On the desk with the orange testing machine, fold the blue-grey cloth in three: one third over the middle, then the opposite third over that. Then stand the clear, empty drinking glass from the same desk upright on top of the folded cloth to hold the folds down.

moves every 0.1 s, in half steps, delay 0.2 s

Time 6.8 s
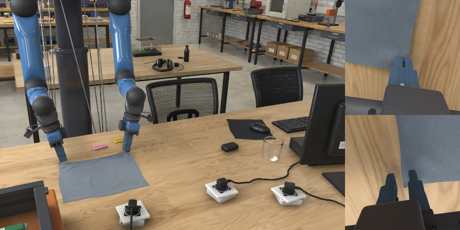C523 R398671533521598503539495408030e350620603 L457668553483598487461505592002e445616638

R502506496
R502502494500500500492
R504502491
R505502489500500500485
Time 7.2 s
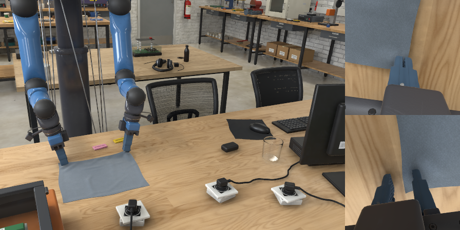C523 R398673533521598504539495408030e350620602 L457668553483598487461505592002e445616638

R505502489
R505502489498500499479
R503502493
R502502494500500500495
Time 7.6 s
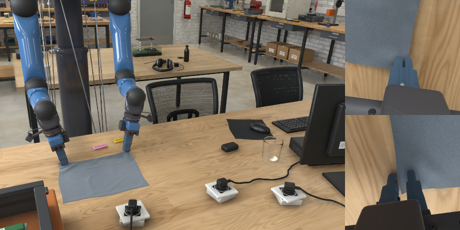C523 R399673531521598503539495408008e351619600 L457668553483598487461505592002e445616638

R501502494
hold
R501498498
R500492500
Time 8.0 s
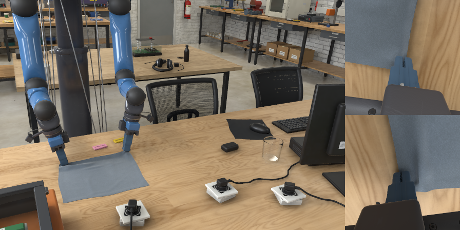C523 R399673530521598504539495408002e352618599 L457668553483598487461505592002e445616638

R501478498 L500500500
R502470496
R501480498
R500492500
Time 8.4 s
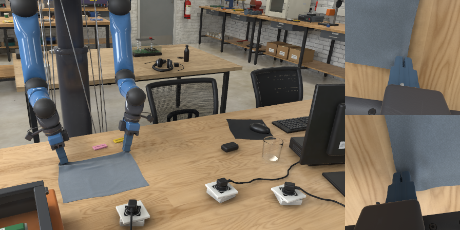C523 R400669529521598503539495408002e352618598 L457668553483598487461505592002e445616638

hold
hold
R496500514496498498500 L495498517496498498500
R492500529493496497500 L491498535493496497500
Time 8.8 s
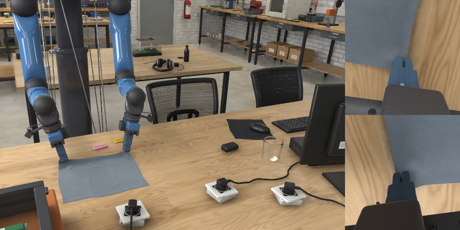C523 R400668529521598503539495408002e352618598 L457668553483598487461505592002e445616638

R487498540489496495500 L486498553489494495500
R485496546487494494500 L483498560487494494500
R487498540489494495500 L486498553489496495500
R493496527493496497500 L491496535494498498500
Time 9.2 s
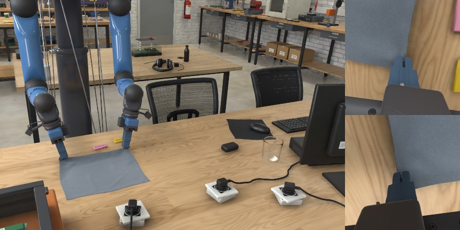C523 R397668537524597497542487410002e347622609 L454668563487597479458514590002e441621652

R500482504500498500500 L501482509502498501500
R508464482507500503500 L511464485507498503500
R516454457513500506500 L523454462511500505500
R525456441515500506500 L530456445515500506500
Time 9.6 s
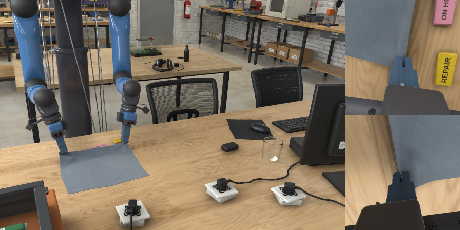C523 R397663539525597496543485411002e346622610 L454663567487597478456514589002e440622655

R533470429514500508500 L535472433515500506500
R537490424512500507500 L539490425513500506500
R537512424507500503500 L537512424509500504500
R533530429504500502500 L534530430504500502500
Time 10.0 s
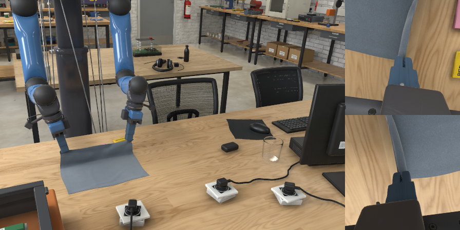C523 R404657524520598507544497410002e357614590 L461657552482598489456503590002e448614634

R526540444 L528540445
R520544459499500502500 L522544459500500500500
R513544471 L516544472
R509538480 L511538481
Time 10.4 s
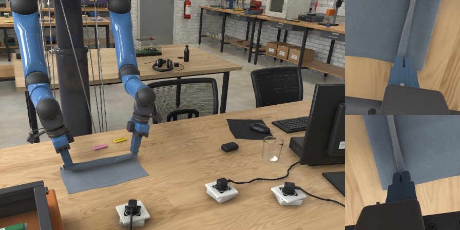C523 R410665511518598510544501410002e363604577 L467665539480598491456499590001e453604620

R504524491 L504524491
hold
hold
R497500501500500500500
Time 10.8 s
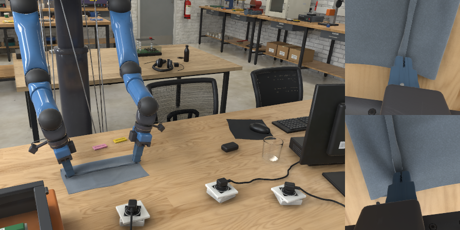C523 R412671508518598509544500410002e365601573 L469671536481598491456500590001e454601616

hold
hold
R502500496500500500512 L503500497501500498513
R503500493 L505500493
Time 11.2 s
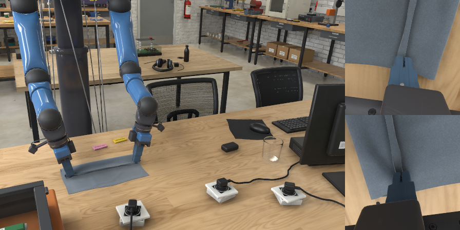C523 R411671508518598509544500410002e365601573 L469671537481598491456500590001e454601617

R507498483 L509498484
R511494474 L514494473
R515480470498500499500 L514478471496500498500
R512464472497502497500 L513462475494498499500
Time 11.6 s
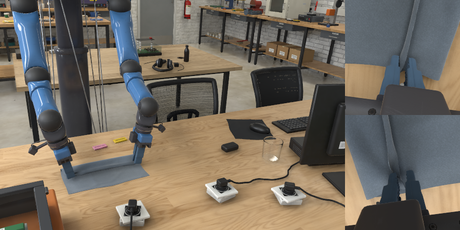C523 R413670505518598509544500410014e367597569 L471670533481598491456500590014e456596612

R507448475497508492500 L512448477492490503500
R499438471499516487516 L512438477492484509515
R494442469505522483500 L513444480489478515500
R492452468508524482500 L516452478490474518500
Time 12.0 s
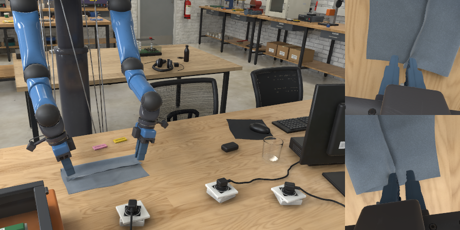C523 R415660498525597506538496408028e366594566 L474660527479597484450503587028e458594611

R493454466508526482500 L514456478491474520500
R493454465509526480500 L515454476489474519500
R493454466509526480500 L516454478490474518500
R490452467509526480500 L515452480490474518500
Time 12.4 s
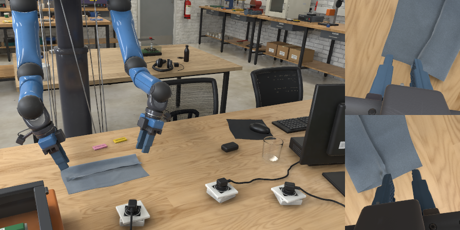C523 R413649491540591506519498402030e362592562 L477649522470591472434501575029e462594612

R490452467509524480500 L513452480489474519500
R492458468508522482500 L515458480490476518500
R493468475507518488500 L513466484493480512500
R494476482504512491500 L507476488494486508500
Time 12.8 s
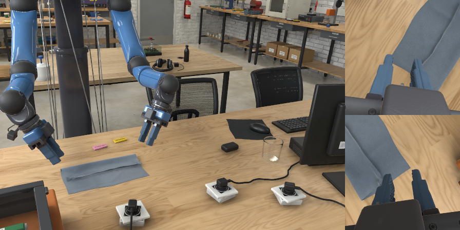C523 R411639483554584503500504400030e357589558 L480639518465584459420496560029e465593613

R498488490502506494500 L504490495498494506500
hold
L500498500
hold
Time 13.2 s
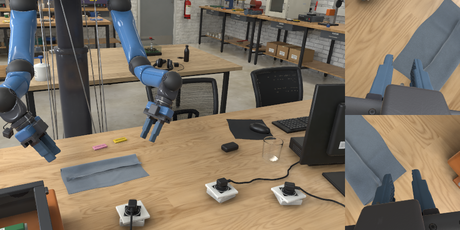C523 R410636481557582502494506400030e356588557 L482636516464582455417494555029e466593613

hold
L499500502
R499502502 L499504502
R499512502e499518502 L500514500e499518502
R500528500e499534502 L500528500e499534502
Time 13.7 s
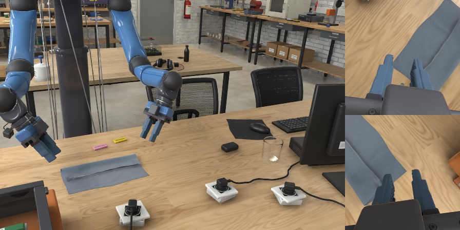C523 R410636481557582502494506400030e356588557 L481636516464582455417494555029e466593613

R500544500e500544500 L500542500e499544502
R501552498e500544500 L500552500e499544502
R500552500e500544500 L500552500e499544502
R500544500e499544502 L500544500e499544502
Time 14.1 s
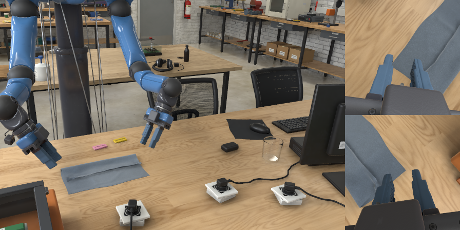C523 R410647481557582502494506400030e356597557 L481647516464582455417494555029e466602614

R500542500e499544502 L500542500e499544502
R500542500e499544502 L500544500e499544502
R500542500e499544502 L500542500e499544502
R500534500e499544502 L500534500e499544502
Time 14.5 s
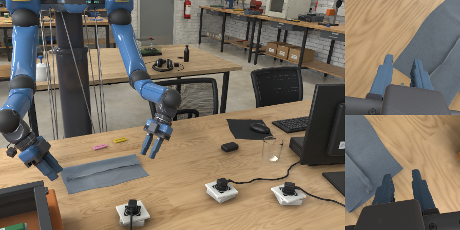C523 R410656481557582502494506400030e356607557 L481656516464582455417494555029e466612614

R500520500e499536502 L500520500e500534500
R499506502e499516502 Le500514500
Re499500502
hold
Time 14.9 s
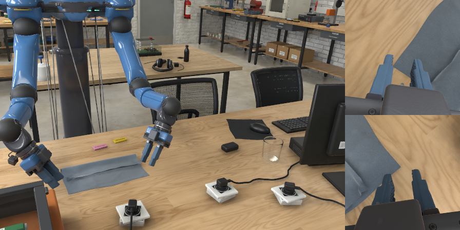C523 R410661481557582502494506400030e356614557 L482661516464582455417494555029e466619613

hold
hold
R517508507500502500500 L513510506
R531514513 L522518509
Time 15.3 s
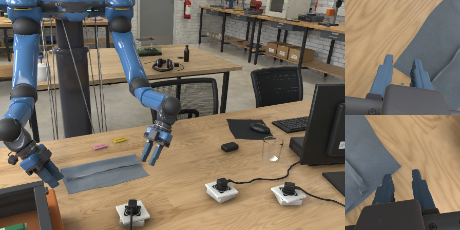C523 R410661481557582502494506400030e356613557 L481661516464582455417494555029e466618613

R536526513 L511530500
R532536507498500499500 L495538487
R525538502 L487538484498500499500
R518532499 L487528486
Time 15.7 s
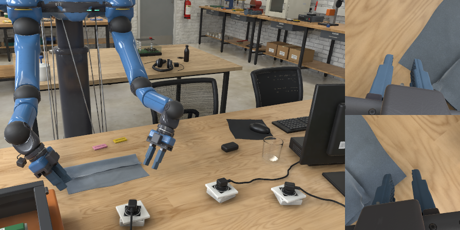C523 R418667483558582501494506400030e359614559 L484667516464582455417494555029e467617613

R511522500 L492518492
R504512502 L498510499
R502506505 L498506504
R501506509502500501493 L496508505502500501493
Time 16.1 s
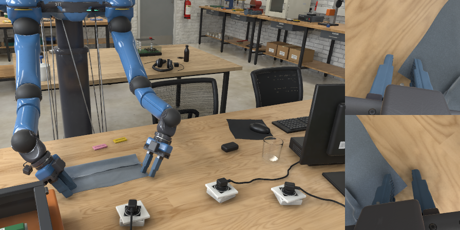C523 R420672483558582501494505400030e361612558 L482672514464581454417495555029e467616611

R502506512502500501500 L493508506
R501506513502500501485 L490508509502500501485
R501506513 L487506510
R501506509500500500494 L491506507502500501494
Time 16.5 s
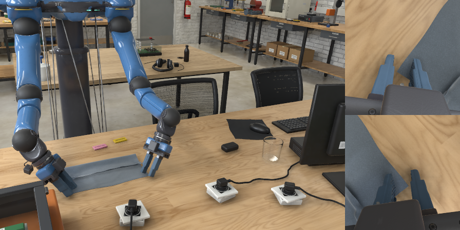C523 R420672485558582501493505400015e361615560 L481672514465581454417495555015e466618612

R501506509 L491506505
R501506509502500501495 L491508505502500501495
R501506509
L494506504
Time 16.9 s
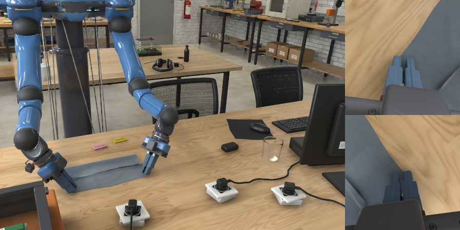C523 R421672487558582500493505400001e360617562 L479671516464581454417495555001e465619614

R498502504 L495504502
R498496504 L497498503
R499482502 L497484503
R500472504 L497472503
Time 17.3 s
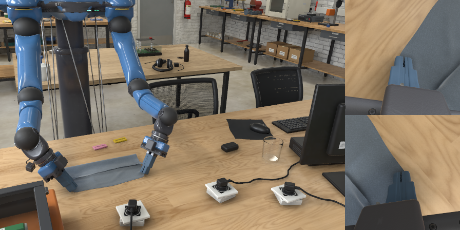C523 R420671487558582501493506400001e360618562 L479671516464582455417494555001e464620614

R500478504 L497476503
hold
hold
hold
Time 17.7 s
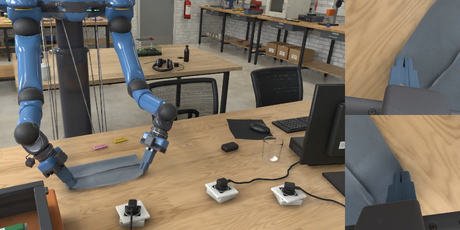C523 R421667488557582501493506400001e360619563 L478667517464582455417494555001e464621615

hold
hold
hold
hold
hold
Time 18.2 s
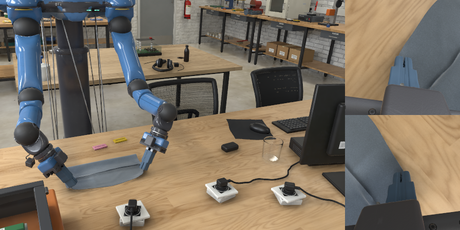C523 R421667488558582501493506400001e360618563 L478667516464582455417494555001e464621615

hold
hold
hold
hold
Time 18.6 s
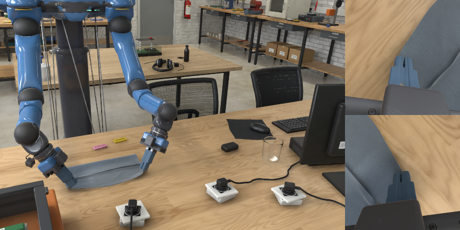C523 R421667488558582501493506400001e360618563 L478667516464582455417494555001e464621615

hold
hold
hold
hold
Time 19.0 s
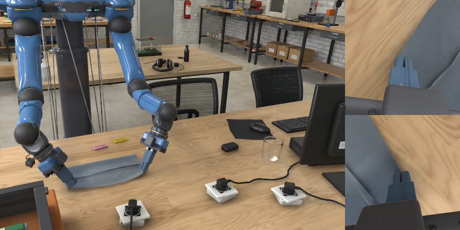C523 R421667488558582501493506400001e360618563 L478667516464582455417494555001e464621615

R499496502498492499500 L499496502498508499500
R497492503496484498500 L498492504496516498500
R496488505496478498500 L499488506497522497500
R495488507496474500500 L499488508497526497500
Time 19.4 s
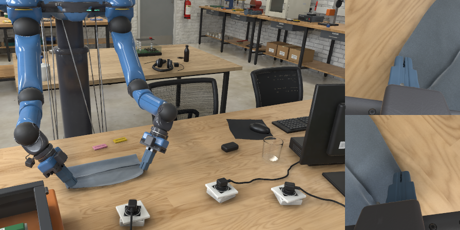C523 R420667488558582503498505400001e360617562 L478667517463581456419495559001e465620614

R496486505494472499500 L499486508495528496500
R495488507494472498500 L499486508495528496500
R495486507496472498500 L499486508497528497500
R494486508496472500500 L499484508497530497500
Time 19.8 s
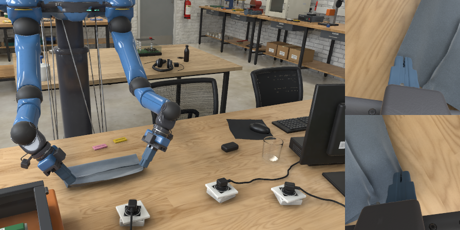C523 R419664489557581511518501402001e361613558 L478664518457581461433499574001e467616612

R492484509492472499500 L496486515493528495500
R488486517488474497500 L492484523490524493500
R483484530485484494500 L486484533486516492500
R478484541483492493500 L480482541482508490500
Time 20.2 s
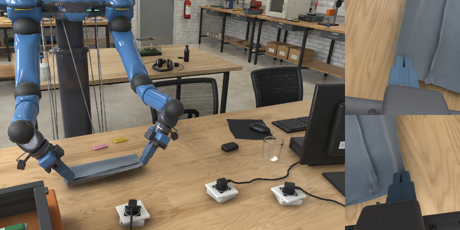C523 R418661491555582519538495408001e361611557 L477661521452582468450505586001e468615611

R475488548482496492500 L473488552482504490500
R470498561479498489500 L469500563479502489500
R466512570477500488500 L466514570476500490500
R466526568481500489500 L465528566480500491500
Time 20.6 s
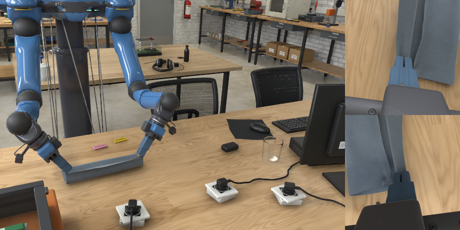C523 R413658500558580511543480412001e354629572 L472658531456580460457520588001e460631626

R473536558484500491500 L471536557485500494500
R480538541490500493500 L478538541489500495500
R487532525495500496500 L487534525493500497500
R493518510 L493520512
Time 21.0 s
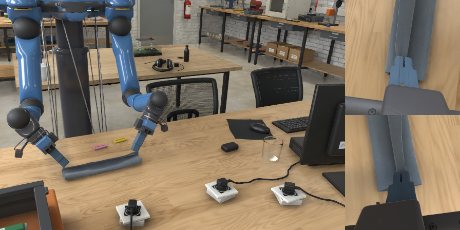C523 R406665514564577499541464416001e348641590 L465664545461577449458535584001e451642644

R498506504498500499500 L498506504
hold
hold
hold
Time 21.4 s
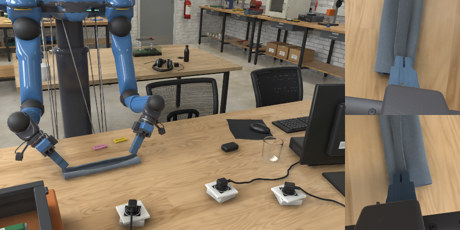C523 R405668517565576498541462417001e347642593 L464668547462576447459538583001e450644646

R498500504500500500513 L498498504500500500513
R495500507502500501500 L497498507502500501500
R491496516509500504500 L493496517507500503500
R487490525514500508500 L487492525515500506500
R486480527518500510500 L486478529519500511500
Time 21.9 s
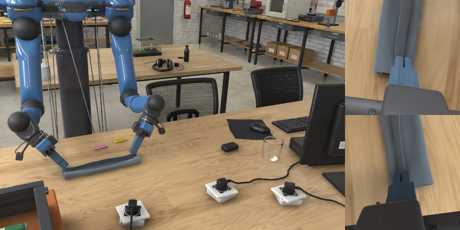C523 R404668518565576499541464416009e346642594 L464668548462576448458536583014e449644647

R491466522518500508500 L495464526519498511500
R508444497504500502500 L530454517512486507500
R525428472490500493516 L565448506506472507520
R536420457483498488500 L584450501501466507500
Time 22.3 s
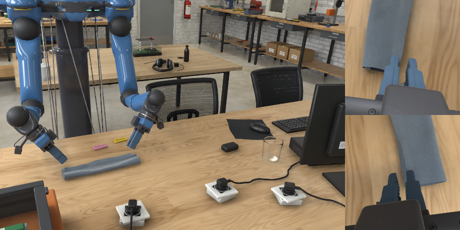C523 R403660522561579507542475413014e348641590 L464661554458580456452521585014e452643644

R539420449481498488500 L593452501498464504540
R541422446482500490500 L593452501498462504500
R538422447488500493500 L594452499498462504540
R537420449493500495500 L596452500498462504527
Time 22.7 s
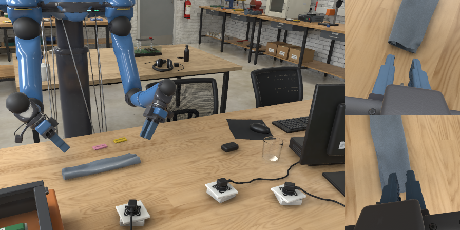C523 R410644512566575498541462417024e352635581 L482651554467578447432519571040e459640642

R539420449 L595452502498462504533
R538422451502502501500 L595452502498462504500
R538424453506500502500 L595452502500462504500
R536424452508500506500 L595452502500462504500
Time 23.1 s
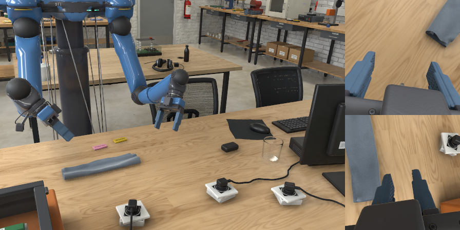C523 R419627501568573495540457419030e358623567 L503640554481577439414517548094e468636640

R536424452514500508500 L594452503498462504500
R534424456518500510500 L594452503498460504500
R531430459519502512500 L594452503498460504500
R525444467515502511500 L596452504498462504500
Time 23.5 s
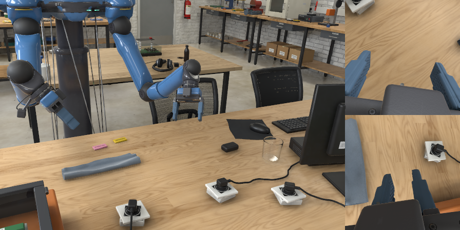C523 R428608489564577504542469415030e366601552 L527628555499576435402513516094e478629636

R516462478512500507500 L595452506500464504500
R507480490 L595452506500462504500
L593452505498462504500
L593452505498462504500
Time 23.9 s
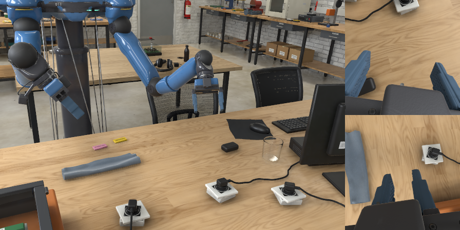C523 R432599484559580511543480412030e370583546 L549618556515576437401509488094e488619633

L593452505500462504500
L593452507500462504500
L595452508498460504500
L595452508498460504500
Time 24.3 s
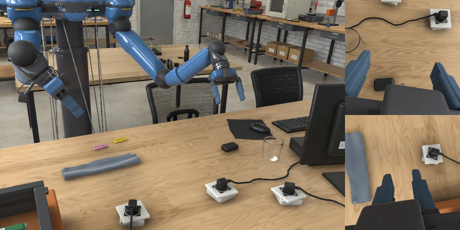C523 R432599484559580511543480412030e370583546 L567608557528577442407506463094e498606629

L593452507500462504500
L590452508500464504500
L584456508498466504500
L567464507499472502500
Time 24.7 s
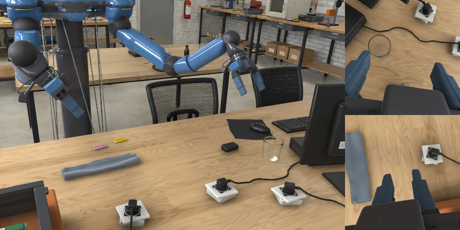C523 R432599484559580511543480412030e370583546 L588598558540578452422502437094e507586626

L546474504499480502500
L522488501500490500500
L504496500
hold
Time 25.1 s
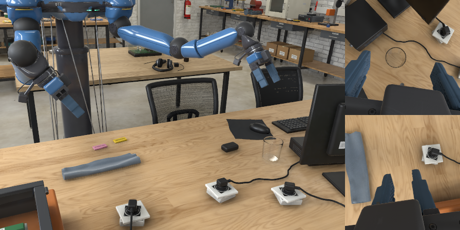C523 R432599484559580511543480412030e370583546 L602591560547579460435499424094e510570625

hold
hold
R500504500 L500506500
R500514500e502514501 L500514500e501510498
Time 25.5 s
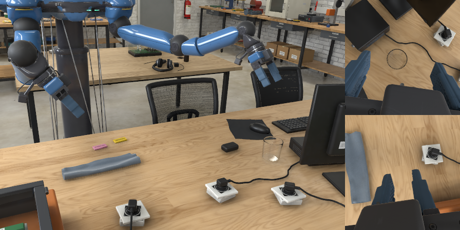C523 R432599483559580511543480412030e370583546 L602591560547578460436500424094e510570625

R499526502e502528501 L500526500e501524498
R500536500e502536501 L498536499e500534500
R500544500e500540500 L498544499e501540498
R500542500e502538501 L500540500e500538500
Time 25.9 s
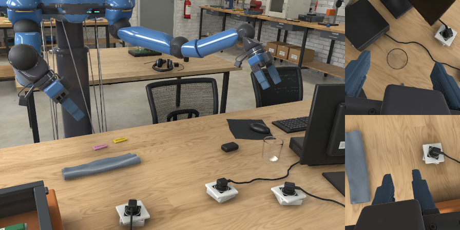C523 R432604484559580511543480412030e370588546 L602596560547578460435500424094e510575625

R500534500e502534501 L500534500e500534500
R499530502e502532501 L499530502e500532500
R499528502e500530500 L499528502e500530500
R500528500e501530498 L499530502e500528500
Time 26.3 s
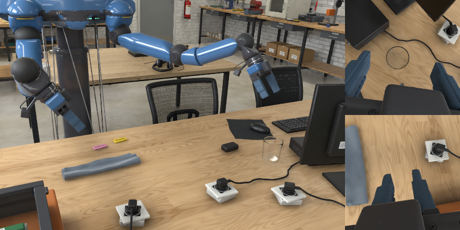C523 R432613483559580511543480412030e370597546 L602605559547578460435500424094e510583625

R500528500e501530498 L500530500e501530498
R500534500e501534498 L500534500e500534500
R500534500e500536500 L500534500e500534500
R499534502e500536500 L499534502e500536500
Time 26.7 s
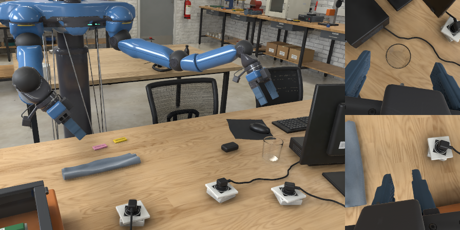C523 R432619484559580511543480412030e370604546 L602612560547578460435500424094e510591625

R499530502e500532500 L499530502e500532500
R500528500e501530498 L500528500e500528500
R500534500e501534498 L498534499e501534498
R500536500e500536500 L498536499e500536500
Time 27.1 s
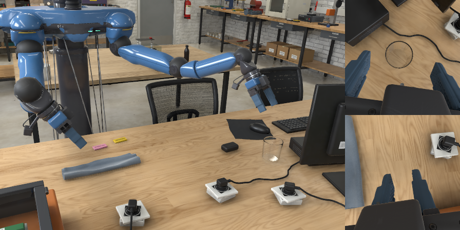C523 R432627484559580511543480412030e370611546 L602619560547578460435500424094e510598625

R500534500e500534500 L500534500e500534500
R499530502e500534500 L499530502e500532500
R497530501e500532500 L499530502e500530500
R498528499e501530498 L499528502e500528500
